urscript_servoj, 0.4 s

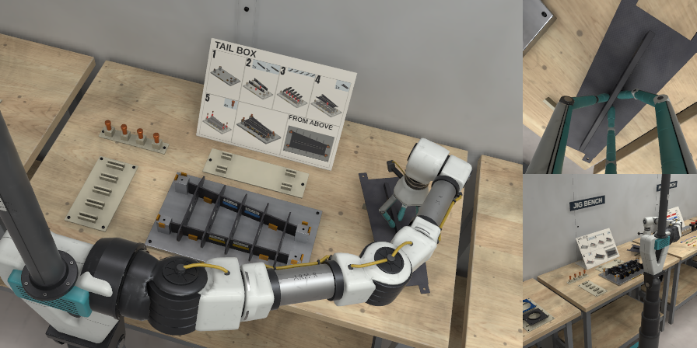R joints 70 66 -75 51 -95 82 -126, 551 -612 69, 0 0 -100, 34 -94 0, 20, tips 0 -7 199, 17 13 197, -17 13 198. Torso joints 478. Base. Camera -379 -410 1446, 57 11 -81, 27 -96 6
servoj([1.2280, 1.1469, -1.3014, 0.8826, -1.6566, 1.4395, -2.1994])
rq_move(225)
set_thumb([0.000, -0.007, 0.199])
set_index([0.017, 0.013, 0.197])
set_middle([-0.017, 0.013, 0.198])
set_torso([0.478])
set_base([0.000, 0.000, 0.0000])

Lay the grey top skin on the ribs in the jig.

servoj([1.3234, 1.2426, -1.3510, 1.2138, -1.6452, 1.5233, -2.1616])
rq_move(230)
set_thumb([0.000, 0.005, 0.194])
set_index([0.020, 0.006, 0.196])
set_middle([-0.019, 0.007, 0.197])
set_torso([0.477])
set_base([0.000, 0.000, 0.0001])
